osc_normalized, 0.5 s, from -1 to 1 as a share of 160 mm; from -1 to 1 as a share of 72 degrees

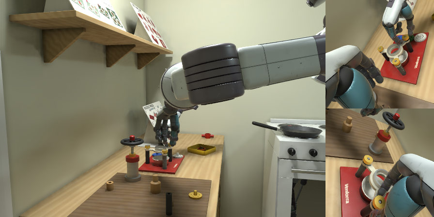R 754 -198 112, -1 -1 -100, 46 89 -2, 18, tips 21 31 153, 23 85 154, 9 54 92. L 676 48 189, 0 0 -100, -80 60 0, 49, tips 21 -23 153, 30 -93 155, 6 -93 154. Base. Camera 282 1089 457, 37 -92 -12, -93 -37 -1

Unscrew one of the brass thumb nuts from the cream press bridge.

[-0.002, -0.001, -0.001, 0.000, -0.004, -0.430, 0.69, 0.000, 0.000, 0.000, 0.000, 0.000, 0.000, 0.000, 0.000, 0.000, 0.000, 0.000, 0.000, 0.000, 0.000, 0.000, 0.17, 0.000, 0.000, 0.000, 0.000, 0.000, 0.000, 0.000, 0.000, 0.000, 0.000, 0.000, 0.000]
